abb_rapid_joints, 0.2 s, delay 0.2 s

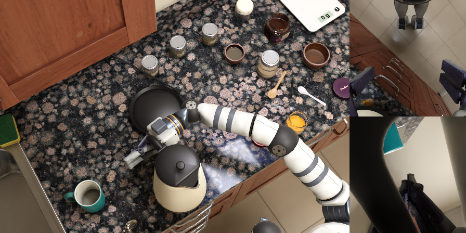R joints 156 24 15 48 69 -60 -79, 690 -184 174, 59 81 0, -76 55 35, 0. L joints 170 5 90 75 -37 -106 79, 297 -28 134, -7 0 -100, 0 100 0, 120. Torso joints 330. Camera 473 174 1434, 9 -38 -92, -97 -23 0
T_ROB_R: MoveAbsJ [156.3,23.8,14.8,47.9,68.6,-59.8,-79.2], vmax, fine, tool0;
T_ROB_R: g_MoveTo 0.0;
T_ROB_L: MoveAbsJ [169.5,4.6,90.4,74.7,-36.5,-106.3,78.7], vmax, fine, tool0;
T_ROB_L: g_MoveTo 120.0;
Set_torso [330.3];

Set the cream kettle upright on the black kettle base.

T_ROB_R: MoveAbsJ [157.5,23.2,13.0,47.8,67.3,-60.0,-74.7], vmax, fine, tool0;
T_ROB_R: g_MoveTo 0.4;
T_ROB_L: MoveAbsJ [169.6,4.7,90.4,75.0,-36.4,-106.2,78.8], vmax, fine, tool0;
